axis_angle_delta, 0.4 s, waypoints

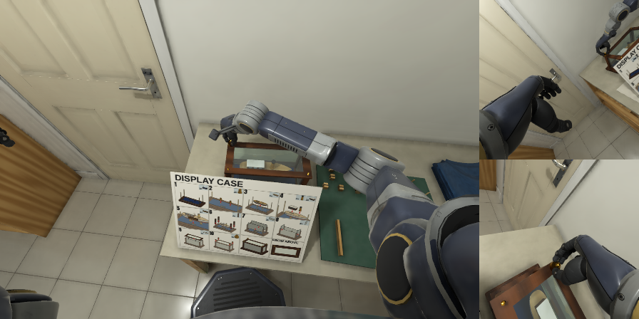R 577 -48 979, -1 0 -100, 94 35 -1, 12, tips 13 34 124, 24 59 125, 6 62 125, -10 41 61, -22 40 55. L 376 412 1259, 18 -11 -98, -85 49 -21, 66, tips 15 -6 125, 21 -87 125, 4 -87 125, -12 -88 122, -27 -89 109. Base. Head -9 56. Camera 101 -9 1577, 55 -8 -83, -15 -99 0

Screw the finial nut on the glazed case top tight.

right position: 0.2 0.0 -0.5; rotation: 0.00 -0.02 -1.00 47.6; gripper: 0.0; thumb: 0.3 0.9 -0.2; index: -0.1 -0.5 -0.1; middle: 0.0 -0.5 -0.2; ring: 0.0 0.0 -0.2; little: 0.0 -0.1 0.1
left position: 0.1 0.0 0.0; rotation: -0.08 -0.99 0.10 0.4; thumb: 0.0 0.0 0.0; index: 0.0 0.0 0.0; middle: 0.0 -0.1 0.0; ring: 0.0 0.0 0.0; little: 0.0 -0.1 0.0
base: -0.1 0.0 0.0
head: 0.1 -0.2
